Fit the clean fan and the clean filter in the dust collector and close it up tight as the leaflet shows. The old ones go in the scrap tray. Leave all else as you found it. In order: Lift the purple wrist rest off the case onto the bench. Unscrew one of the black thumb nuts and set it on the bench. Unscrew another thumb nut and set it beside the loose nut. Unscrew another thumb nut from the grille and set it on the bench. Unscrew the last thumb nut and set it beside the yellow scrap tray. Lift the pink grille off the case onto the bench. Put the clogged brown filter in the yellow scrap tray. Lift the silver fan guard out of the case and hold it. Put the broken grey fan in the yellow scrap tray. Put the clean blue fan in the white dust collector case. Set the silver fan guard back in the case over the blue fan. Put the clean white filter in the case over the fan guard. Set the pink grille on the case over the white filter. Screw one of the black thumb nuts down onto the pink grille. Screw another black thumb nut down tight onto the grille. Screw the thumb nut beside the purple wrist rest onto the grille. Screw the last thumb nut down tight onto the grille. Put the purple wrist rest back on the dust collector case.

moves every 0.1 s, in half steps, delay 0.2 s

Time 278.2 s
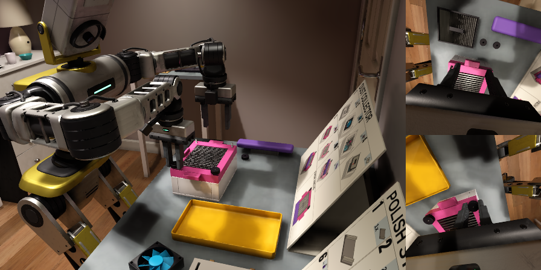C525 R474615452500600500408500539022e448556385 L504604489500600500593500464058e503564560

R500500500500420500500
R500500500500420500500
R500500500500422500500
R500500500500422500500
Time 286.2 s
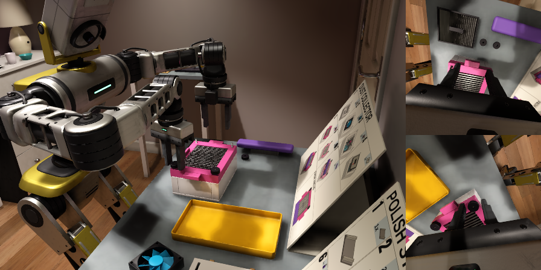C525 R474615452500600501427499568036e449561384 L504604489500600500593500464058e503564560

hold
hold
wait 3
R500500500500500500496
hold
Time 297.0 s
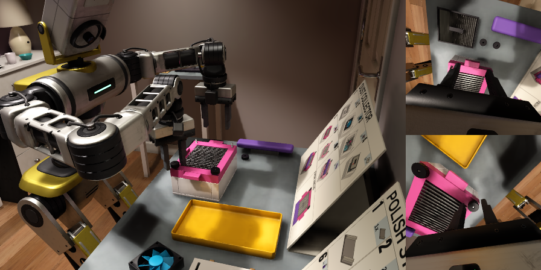C525 R474614452499600500411500455036e449565385 L504604489500600500593500464058e503564560

R500500500500562500500
R500500500500562500500
R500500500500562500500
R499500502500560500500
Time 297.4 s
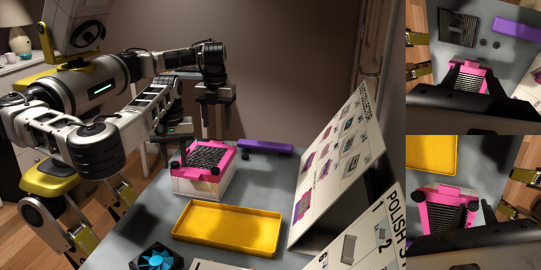C525 R474614452499600500400499500036e449565384 L504604489500600500593500464058e503564560

R499500502500560500500
R500500500500562500500
R500500500500562500500
R500500500500560500500
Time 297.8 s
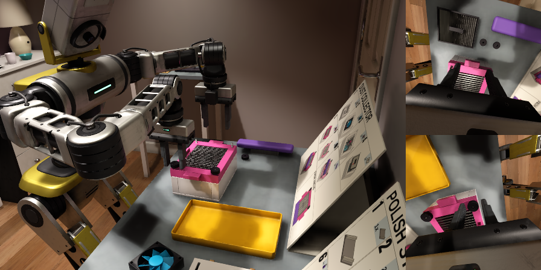C525 R474614452500600501410499544036e449565384 L504604489500600500593500464058e503564560

R502500501500554500500
R503500499500530500500
hold
hold
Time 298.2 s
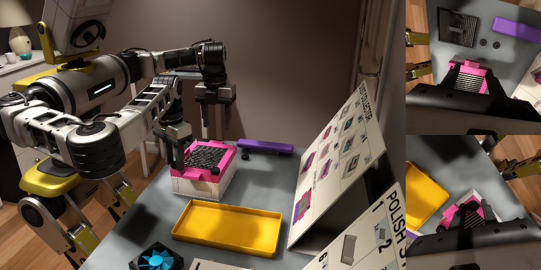C525 R474614452500600501436499577036e449565384 L504604489500600500593500464058e503564560

R498500499500500500500
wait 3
R500500500500500500496
hold
R500500500500500500496
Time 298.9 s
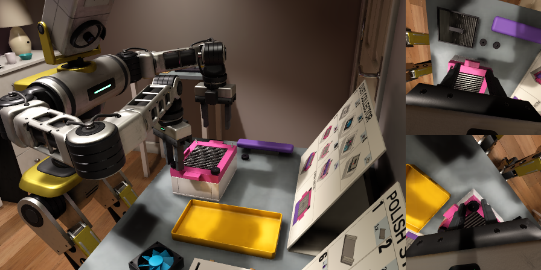C525 R474614452500600501437499577035e449565384 L504604489500600500593500464058e503564560

hold
R500500500500500500496
hold
R500500500500500500496
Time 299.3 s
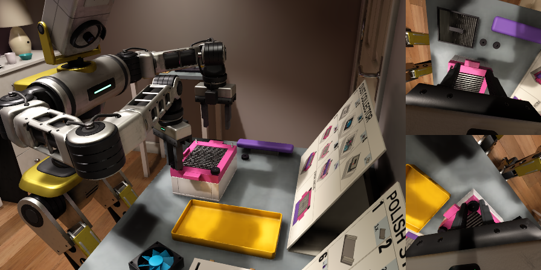C525 R474614452500600501437499578023e449565384 L504604489500600500593500464058e503564560

hold
R500500500500500500496
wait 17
R500500500500490500500
R500500500500460500500
